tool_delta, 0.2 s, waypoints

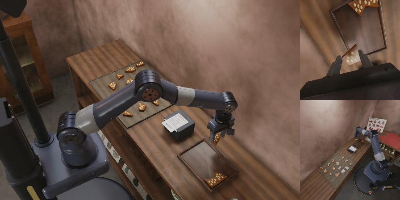R 306 1005 797, -1 100 0, -88 -1 -48, 51. Base. Camera 1130, 0 69 72, 100 0 0

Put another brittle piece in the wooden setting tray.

R547500502500501516496 B500500500
